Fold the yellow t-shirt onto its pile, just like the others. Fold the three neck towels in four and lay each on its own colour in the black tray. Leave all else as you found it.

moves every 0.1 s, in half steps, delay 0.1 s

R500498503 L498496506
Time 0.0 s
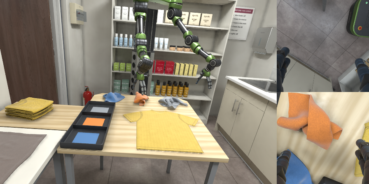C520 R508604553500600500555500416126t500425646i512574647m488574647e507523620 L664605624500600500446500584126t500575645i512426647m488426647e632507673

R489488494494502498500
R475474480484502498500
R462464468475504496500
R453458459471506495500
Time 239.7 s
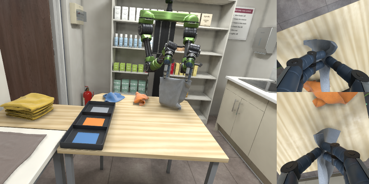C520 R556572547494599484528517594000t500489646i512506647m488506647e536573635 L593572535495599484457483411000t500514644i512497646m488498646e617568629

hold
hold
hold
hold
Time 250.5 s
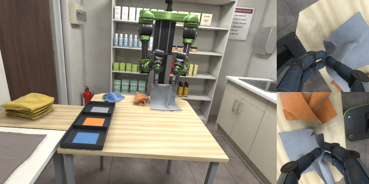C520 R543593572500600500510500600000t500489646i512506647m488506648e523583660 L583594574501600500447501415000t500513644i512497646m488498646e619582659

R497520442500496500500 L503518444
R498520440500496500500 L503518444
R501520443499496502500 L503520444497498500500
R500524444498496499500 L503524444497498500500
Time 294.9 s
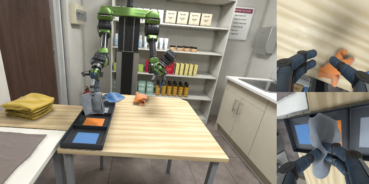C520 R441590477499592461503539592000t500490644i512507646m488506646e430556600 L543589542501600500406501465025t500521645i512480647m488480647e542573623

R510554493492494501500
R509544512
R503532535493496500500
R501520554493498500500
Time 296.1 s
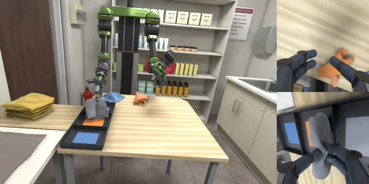C520 R443604493500587451500549587000t500489644i512506646m488506646e429572621 L543589542501600500406501465025t500521645i512480647m488480647e542573623

R500524558493498500500
R500518543
R498510526496500499500
hold
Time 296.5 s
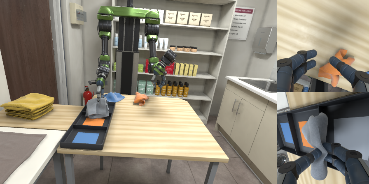C520 R443608502500585448499552585000t500489644i512506646m488506646e428577631 L543589542501600500406501465025t500521645i512480647m488480647e542573623

hold
R500498503500500500500
hold
hold
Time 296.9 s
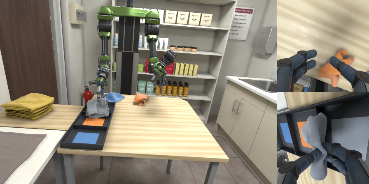C520 R443609503500585447500553585000t500489644i512506646m488506646e427578633 L543590542501600500406501465025t500521645i512480647m488480647e542573623

hold
hold
R498506516497500500500
R500512530
R500520543494500501500
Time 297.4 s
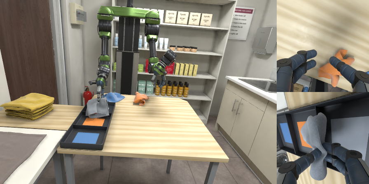C520 R443609503500585447500553585000t500489644i512506646m488506645e427578633 L543590542501600500406501465025t500521645i512480647m488480647e542573623

R500522546
R499524550494500501500
R501524551
R501524551496498499500
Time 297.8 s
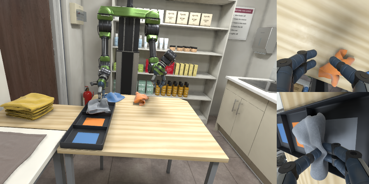C520 R443613510500583445500555583000t500489644i512506646m488506645e427581640 L543589542501600500406501465025t500521645i512480647m488480647e542573623

R501522548496498499500
R500516536
R500508520497500500500
hold
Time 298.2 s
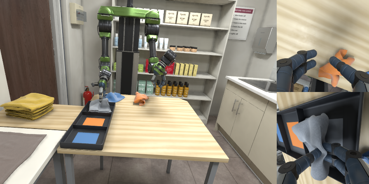C520 R443616517501582443499557582000t500489644i512506646m488506645e425583648 L543589542501600500406501465025t500521645i512480647m488480647e542573623

hold
hold
hold
R499498512
R498498519
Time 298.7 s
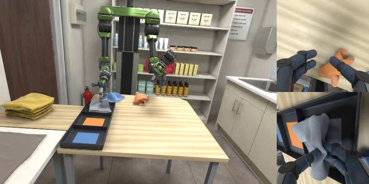C520 R443617517500582443500557582000t500489644i512506646m488506645e425583649 L543590542501600500406501465025t500521645i512480647m488480647e542573623

R499498524
R499498524
R498498519
R499498512
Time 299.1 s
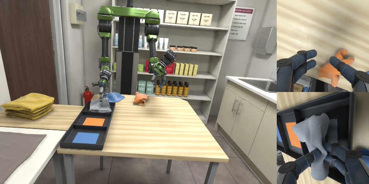C520 R443617520500582443499557582000t500489644i512506646m488506645e425583651 L543589542501600500406501465025t500521645i512480647m488480647e542573623

hold
hold
hold
R498500499
R498504493
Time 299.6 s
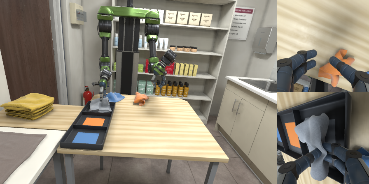C520 R443616521500582443500557582000t500489644i512506646m488506645e425584653 L543589542501600500406501465025t500521645i512480647m488480647e542573623

R496506489
R495506486
hold
R496500495
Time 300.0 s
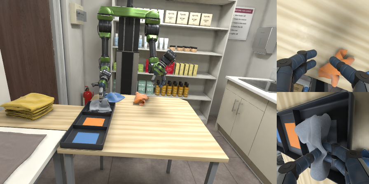C520 R442618520500582443500557582000t500489644i512506646m488506645e425583651 L543589542501600500406501465025t500521645i512480647m488480647e542573623

hold
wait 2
R500496503t500521489m500483492
R500492503t500513493i500492495m500492495
R500488503t500495499i500509500m500509500
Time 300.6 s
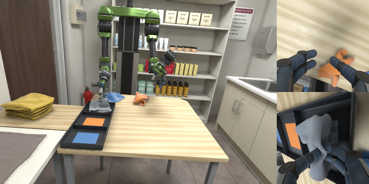C520 R442618519500582443500557582000t500489644i512506646m488506645e425583650 L543589542501600500406501465025t500521645i512480647m488480647e542573623

R499486502t500483501i500520501m500521501
R499486502t500481502i500521501m500522501
R499486502t500485502m500517501
Rt500494500i500506500m500507500
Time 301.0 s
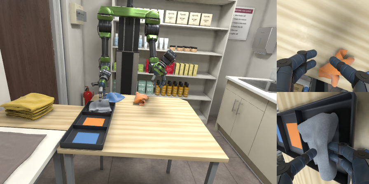C520 R442616519500582443499557582029t500476645i512522646m488522646e425583651 L543589542501600500406501465025t500521645i512480647m488480647e542573623

Rt500499500m500501500
Rt500501500
hold
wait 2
R498496506513500500500
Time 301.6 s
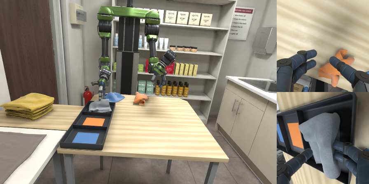C520 R442615519500582443499557582040t500471645i512528646m488528646e425583650 L543589542501600500406501465025t500521645i512480647m488480647e542573623

R499494512527500501500
R499490514538500499500
R501492518543500500500
R502490517546500500500
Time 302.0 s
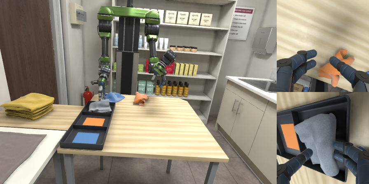C520 R442615521500589454500546589040t500471645i512528646m488528646e425583648 L543589542501600500406501465025t500521645i512480647m488480647e542573623

R502490517543500500500
R500492513533500500500
hold
hold
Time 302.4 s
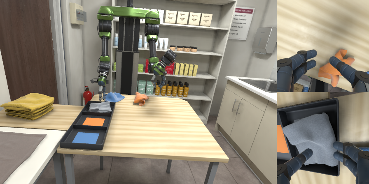C520 R442614523500596473500527596040t500471645i512528646m488528646e427580639 L543590542501600500406501465025t500521645i512480647m488480647e542573623

hold
hold
R499498502
R500498500501502498500t500495500i500504500m500504500
R502498494504512498500t500487500i500513500m500513500
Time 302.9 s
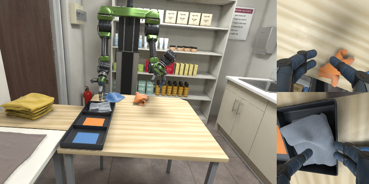C520 R442614523500597476500524597040t500471645i512528646m488528646e427580638 L543589542501600500406501465025t500521645i512480647m488480647e542573623

R504500485508524496500t500479500i500521500m500521500
R506500479512532497500t500479500i500522500m500521500
R508500476514536495500
R508500476514538495500m500507500
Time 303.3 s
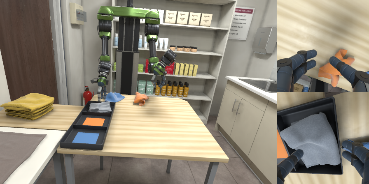C520 R443614521499598480512520597083t500449646i512550647m488549647e428579634 L543589542501600500406501465025t500521645i512480647m488480647e542573623

R507500475514540495500
R507498475514540495500
R508498473514540495500
R508498473514540495500
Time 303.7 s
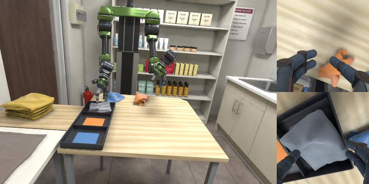C520 R444614517498599488532512594091t500445646i512554647m488553647e431574625 L543589542501600500406501465025t500521645i512480647m488480647e542573623

R508500473515540497500
R507500475515540497500
R506500476514538495500
R505510484510528497500
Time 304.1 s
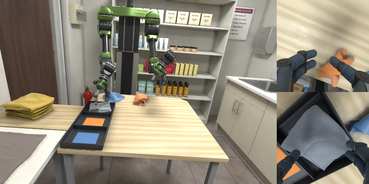C520 R445615513499600497552503585091t500445646i512554647m488553647e434568615 L543589542501600500406501465025t500521645i512480647m488480647e542573623

R502520491
R501530498
R499534502
R499534502
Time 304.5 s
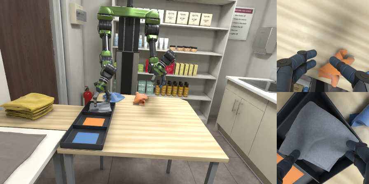C520 R446618511500600500560500580091t500445646i512554647m488553647e436564610 L543589542501600500406501465025t500521645i512480647m488480647e542573623

R499532502
R499522502
R499512502
hold
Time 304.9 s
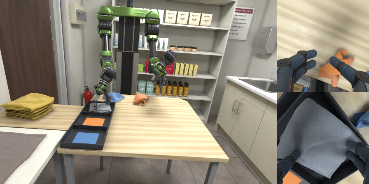C520 R446623511500600500560500580092t500445646i512554646m488554647e436564610 L543590542501600500406501465025t500521645i512480647m488480647e542573623

R499502502
hold
R499500502
Ri500499500
R499502502
R497504500
R497504498500506500500m500501500
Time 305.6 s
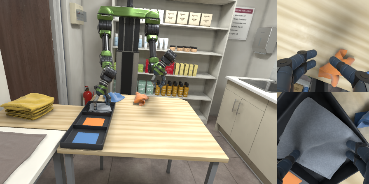C520 R446623511500600500560500580092t500445645i512554646m488554647e436564609 L543589542501600500406501465025t500521645i512480647m488480647e542573623

R495502496500512500500
R495500494500518500500
R494500495500520500500
R494500495500522500500i500499501
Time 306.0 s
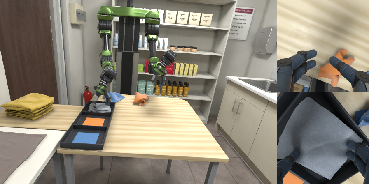C520 R445624510500600500564500577092t500445645i512554646m488555647e436562608 L543589542501600500406501465025t500521645i512480647m488480647e542573623

R494498495497520500500
R494500498499516502500m500499500
hold
R497500500500504500500i500499500m500499499
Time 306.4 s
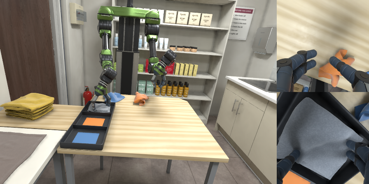C520 R445624509500600500572500570092t500445645i512554647m488555647e437560606 L543589542501600500406501465025t500521645i512480647m488480647e542573623

hold
hold
Rm500499500
R499496502
R500484503m500499501
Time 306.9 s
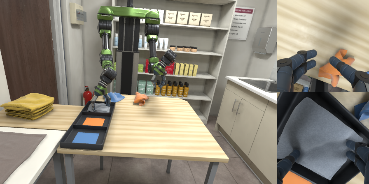C520 R444624509500600500573500569092t500445645i512554647m488554646e437560605 L543589542501600500406501465025t500521645i512480647m488480647e542573623

R500470503
R502458501i500499499
R500450503
R501440516497496500500i500501500
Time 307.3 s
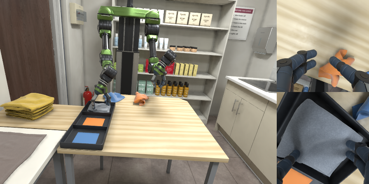C520 R445621509500600500573500569091t500445645i512553647m488554647e437560606 L543590542501600500406501465025t500521645i512480647m488480647e542573623

R500432530493494500500i500501500m500501500
R499428544492490501500
R499424550490490500500
R498424552490490500500
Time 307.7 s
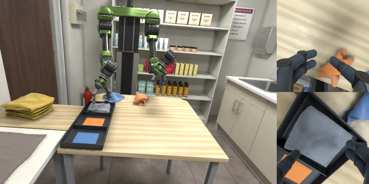C520 R445611512500600497571502570092t500445645i512554646m488554647e436564610 L543590542500600500406501465025t500521645i512480647m488480647e542573623

R496426548490490500500
R496446535
R497468520
hold
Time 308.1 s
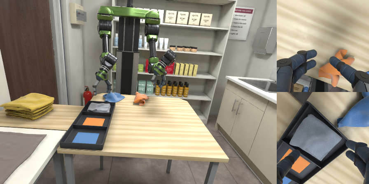C520 R444600519500600492567506574092t500445645i512554646m488554647e435569617 L543589542500600500406501465025t500521645i512480647m488480647e542573623

hold
hold
hold
R486502532502488501500t500504500i500495500m500496500
R472506559503476502500t500512500i500487500m500488500
